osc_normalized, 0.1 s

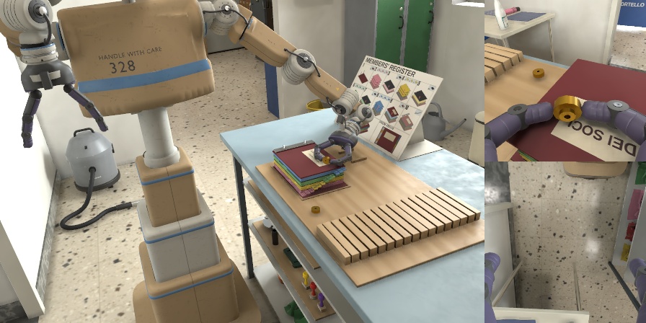R 470 -216 395, 0 0 -100, 0 100 0, 126, tips 0 -74 146, 0 74 147. L 349 461 83, 45 -84 -31, -88 -47 0, 24, tips 0 23 129, 0 -18 131. Base. Camera 1310 -108 679, -85 26 -46, 34 93 -10

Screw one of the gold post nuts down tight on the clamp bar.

[0.000, 0.000, 0.000, 0.000, 0.000, 0.000, -1.00, 0.000, 0.000, 0.000, 0.000, 0.000, 0.000, 0.000, 0.000, 0.000, 0.000, 0.000, 0.000, 0.37, 0.000, 0.008, -0.002, 0.000, -0.016, 0.000, 0.000, 0.000, 0.000]
